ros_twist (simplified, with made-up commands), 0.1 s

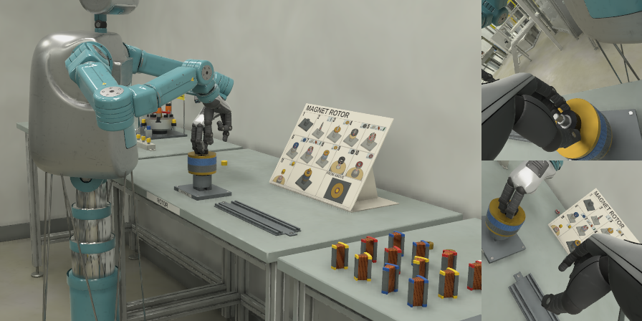R 411 -230 213, 0 0 -100, 64 77 0, 29, tips 15 16 124, 15 77 126, 7 43 74. L 357 -23 144, -1 0 -100, 41 91 0, 29, tips 17 -22 124, 22 -66 126, 3 -66 125. Base. Camera 430 -2204 551, 2 98 -20, 100 -2 1

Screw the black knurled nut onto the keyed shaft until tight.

right_twist: {linear: {x: 0.000, y: 0.000, z: 0.000}, angular: {x: 0.00, y: 0.00, z: 0.00}}
right_gripper: {position: 0.029}
right_thumb: {thumb_x: 0.000, thumb_y: 0.000, thumb_z: 0.000}
right_index: {index_x: 0.000, index_y: 0.000, index_z: 0.000}
right_middle: {middle_x: 0.000, middle_y: 0.000, middle_z: 0.000}
left_twist: {linear: {x: 0.003, y: 0.004, z: -0.001}, angular: {x: -0.01, y: 0.00, z: -0.67}}
left_gripper: {position: 0.014}
left_thumb: {thumb_x: 0.000, thumb_y: 0.000, thumb_z: 0.000}
left_index: {index_x: 0.000, index_y: 0.000, index_z: 0.000}
left_middle: {middle_x: 0.000, middle_y: 0.000, middle_z: 0.000}
cmd_vel: {linear: {x: 0.000, y: 0.000}, angular: {z: 0.00}}
